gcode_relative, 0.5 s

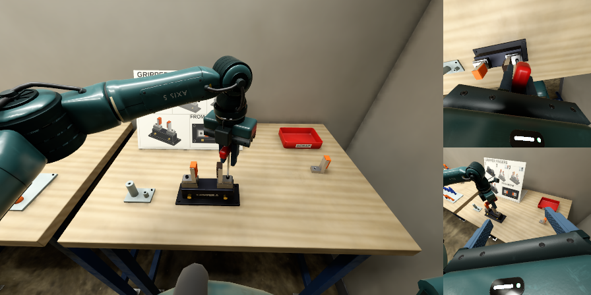R 263 -337 382, 82 36 -45, 45 -89 10, 110. L 452 -75 151, 0 0 -100, -54 -84 0, 17. Base. Head -8 39. Camera 114 -11 467, 77 -10 -63, -13 -99 0

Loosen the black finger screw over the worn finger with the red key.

T2 G91 G1 X-0.3 Y1.9 Z0.2 A-0.3 B-0.1 C64.2 S0.4
